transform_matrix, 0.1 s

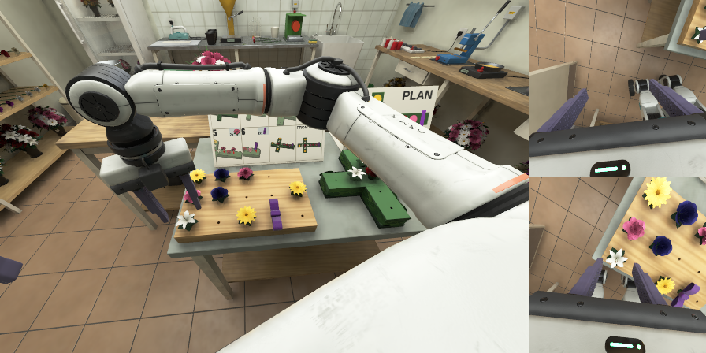R 432 41 76, -1 -1 -100, 3 -100 1, 62. L 352 309 175, 0 0 -100, 0 -100 0, 128. Base. Head -26 46. Camera 142 -34 427, 62 -30 -72, -44 -90 0
right matrix: 1.000 0.028 -0.006 0.432 0.028 -1.000 -0.008 0.041 -0.006 0.008 -1.000 0.076; gripper: 0.062
left matrix: 1.000 0.001 0.000 0.352 0.001 -1.000 0.000 0.309 0.000 0.000 -1.000 0.175; gripper: 0.128
base: 0.000 0.000 0.000
head: -0.452 0.811

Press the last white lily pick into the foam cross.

right matrix: 1.000 0.030 -0.001 0.434 0.030 -1.000 0.000 0.044 -0.001 0.000 -1.000 0.068
head: -0.451 0.811
